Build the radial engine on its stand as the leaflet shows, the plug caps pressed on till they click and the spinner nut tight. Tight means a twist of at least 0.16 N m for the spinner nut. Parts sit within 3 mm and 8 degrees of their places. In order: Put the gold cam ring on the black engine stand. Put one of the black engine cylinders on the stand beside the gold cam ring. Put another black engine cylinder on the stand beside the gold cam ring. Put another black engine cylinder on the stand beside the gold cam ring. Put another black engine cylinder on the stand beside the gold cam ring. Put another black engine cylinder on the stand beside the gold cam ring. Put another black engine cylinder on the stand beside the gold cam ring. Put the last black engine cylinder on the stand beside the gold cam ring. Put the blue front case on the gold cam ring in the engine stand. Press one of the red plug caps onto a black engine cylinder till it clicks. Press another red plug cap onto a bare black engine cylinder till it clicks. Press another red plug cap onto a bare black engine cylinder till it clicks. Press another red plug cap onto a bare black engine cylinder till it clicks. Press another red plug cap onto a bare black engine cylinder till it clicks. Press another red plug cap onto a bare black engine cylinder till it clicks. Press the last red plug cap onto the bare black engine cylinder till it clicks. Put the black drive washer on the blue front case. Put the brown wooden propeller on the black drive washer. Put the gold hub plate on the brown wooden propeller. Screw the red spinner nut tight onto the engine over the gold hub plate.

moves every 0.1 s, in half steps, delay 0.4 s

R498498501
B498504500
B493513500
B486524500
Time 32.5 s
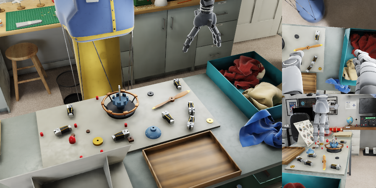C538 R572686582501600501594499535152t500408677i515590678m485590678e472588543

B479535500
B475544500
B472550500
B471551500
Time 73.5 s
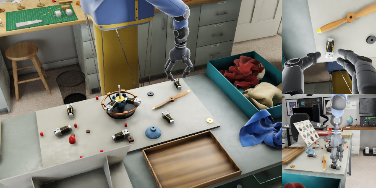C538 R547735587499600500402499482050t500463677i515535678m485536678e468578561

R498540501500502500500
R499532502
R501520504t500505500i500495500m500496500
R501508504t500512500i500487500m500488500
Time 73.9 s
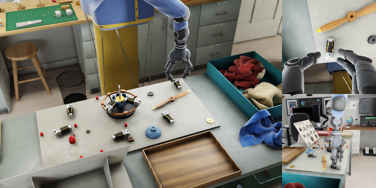C538 R547738587499600500402499482050t500463677i515535678m485536678e469581560

R499502502t500513500i500487500m500488500
Rt500513500i500487500m500488500
Rt500506500i500494500m500495500
Rt500505498i500496498m500497499
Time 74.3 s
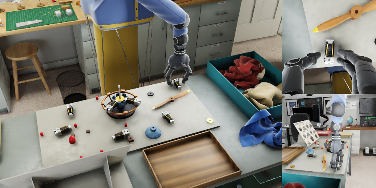C538 R547745587499600500401499483045t500466677i515533678m485534678e470586559

Rt500514494i500489495m500490496
Rt500523490i500482493m500483494
Rt500525489i500480493m500481493
Rt500525489i500479492m500480493
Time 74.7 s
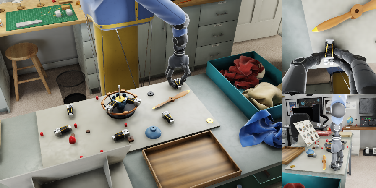C538 R546745587499600500401499483026t500475678i515523679m485525679e470586559

R501494504
R498488501500502500500
R480478488500512500500
R459468475500524500500e452478487
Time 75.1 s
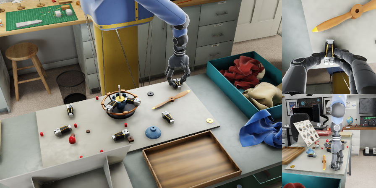C538 R546745587499600500401499483023t500477676i515522678m485524678e470586559

R433458455500538500500
R413456439502550501500
R402458434502556501500
R397460437502558501500e373482478
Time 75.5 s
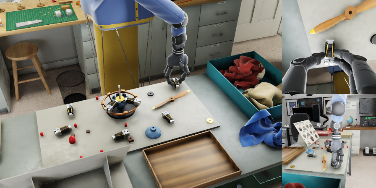C538 R542741584500600500400499492023t500477676i515522678m485524678e464582558

R397462437502558501500
R399462437502556501500
R399464436502556501500e374492497
R405468437501554502500e384496502
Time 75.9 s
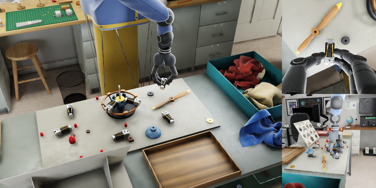C538 R520732569500600501406500533023t500477676i515522678m485524678e436578552

R418472445501548502500e385526496
R433482455500540500500e400540496
R456494470500526500500e435536497
R477502485499514502500e464534494
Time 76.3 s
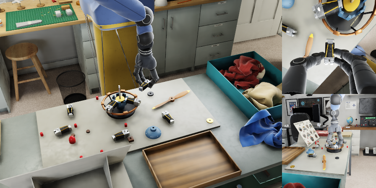C538 R498725555502600503428500569023t500477676i515522678m485524678e407575551

R495506497499506502500e484532491
R502506501e494530492
Re497520495
hold
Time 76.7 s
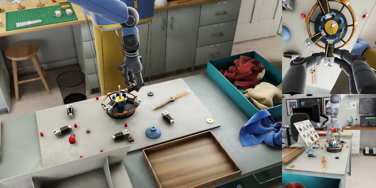C538 R487723547503600503445499583023t500477676i515522678m485524678e390583550

hold
R501502504499502502500
R501508502
R501508502500502500500
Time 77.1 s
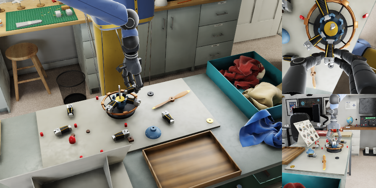C538 R487724547502600503445499584023t500477676i515522678m485524678e389586549

R499506502
R499504502
R499502502
R499502502
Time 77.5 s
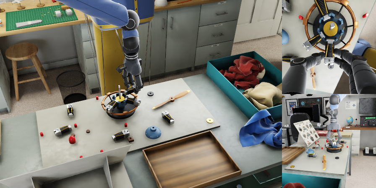C538 R487726547502600503447499584023t500477676i515522678m485524678e390587549

R499502502
R501504502
hold
R501500504
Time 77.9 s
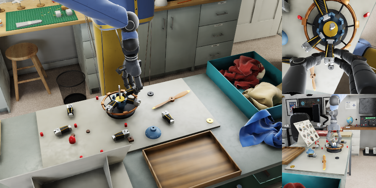C538 R487728546502600503447499585023t500477676i515522678m485524678e390588548

hold
R501498502
hold
hold
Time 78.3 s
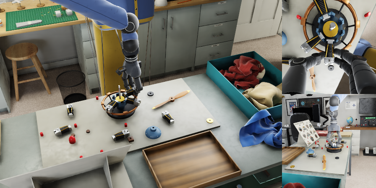C538 R487729547502600503447499585023t500477676i515522678m485524678e390589548

R501504502501500498500
R501510502
R501512502501500498500m500479492
R501508502t500519493i500484495m500484495
R501504504t500506498i500494499m500495499
Rt500499500i500501500m500501500
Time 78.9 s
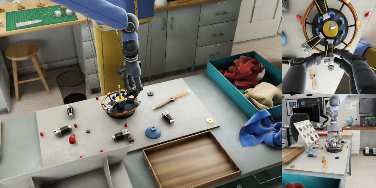C538 R487730547503600503447499585023t500477676i515522678m485524678e389591548

R499498502t500498500i500502500m500502500
Rt500498500i500503500m500503500
Rt500497500i500504500m500504500
hold
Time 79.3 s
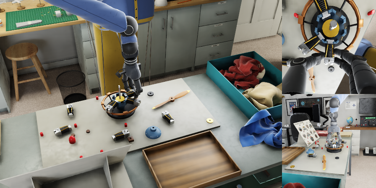C538 R487732547503600503447499585025t500476677i515523678m485524679e389592548

Rt500497500m500501500
hold
R501494502
R501478502
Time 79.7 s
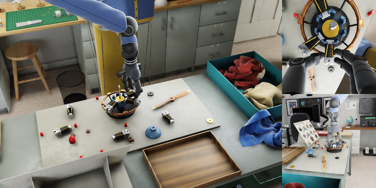C538 R486732547503600503447499585032t500473677i515526679m485528679e389592548

R503460503
R508432502500496500500e494458513
R514418495500488500500t500497500i500504500m500503500e500446516
R527434484499472502500t500493500i500508500m500507500
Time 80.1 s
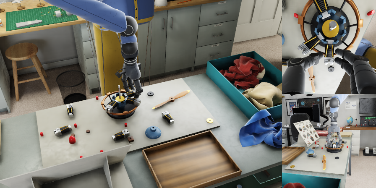C538 R486730547503600503447499585035t500471677i515528679m485529679e388591548

R542470474499456502500t500493500
R562504461499436502500
R576526450498422501500e600498490
R581536447496414501500
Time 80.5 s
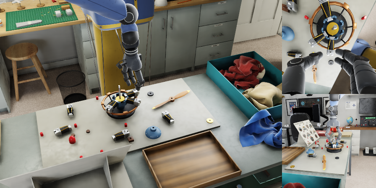C538 R490716545503600503438499578041t500468677i515531679m485531679e390581551

R581536447496412501500
R579540447494412500500
R576540448494416498500
R568538456495426497500e570548492
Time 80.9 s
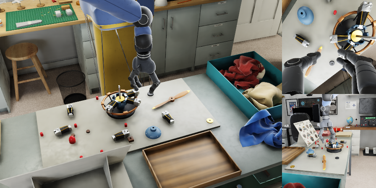C538 R505720534500600504405499532050t500463677i515536679m485535679e411580549

R553532465495442497500e537566485
R531526477497462497500e520556487
R517518490498480499500
R509510498498492499500
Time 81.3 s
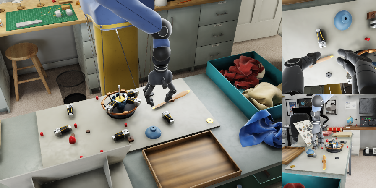C538 R522729523498600501404499470050t500463677i515536679m485536679e432585549

R505506503
hold
hold
R499498502
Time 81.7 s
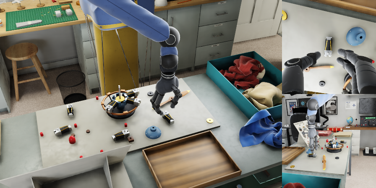C538 R527734520499600500412499452050t500463677i515536679m485536679e436592547

hold
hold
R504508501498502499500e502526494
R504522501e496540491
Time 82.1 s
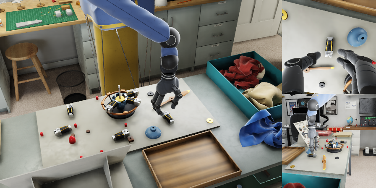C538 R527735520499600500412499452050t500463677i515536679m485536679e436592547

R504536501500502500500e501558488
R504540499500502500500
R503532503
R503516505t500505500i500495500m500494500
